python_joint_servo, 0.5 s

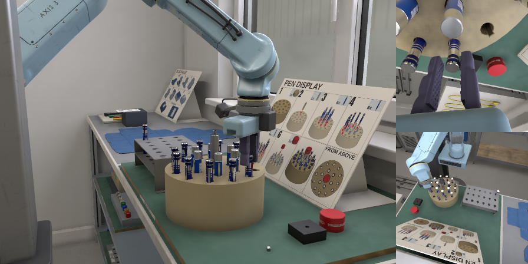R joints 69 42 -38 98 16 60 13, 25 -530 147, 0 0 -100, 51 -86 0, 23. Torso joints 525. Camera -627 -163 350, 92 -35 -20, -36 -93 0
arm.servo_j([1.202, 0.735, -0.661, 1.708, 0.278, 1.047, 0.231])
arm.gripper.move(0.023)
torso.move(0.525)

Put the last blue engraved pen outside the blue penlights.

arm.servo_j([1.118, 0.623, -0.700, 1.674, 0.136, 1.190, 0.241])
